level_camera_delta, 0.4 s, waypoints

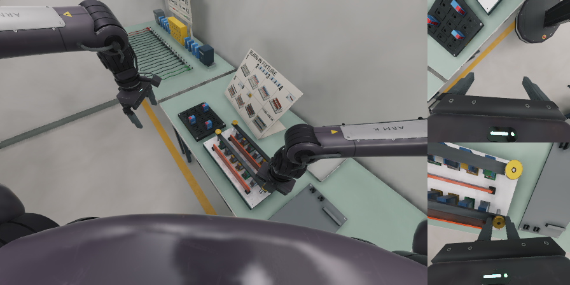R 200 578 172, 0 100 0, 80 0 -60, 27. L -252 417 400, 1 100 0, -23 0 -97, 110. Base. Camera 690, 0 84 54, 100 0 0

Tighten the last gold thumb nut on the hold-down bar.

R501499500500534500498 L500500500 B500500500
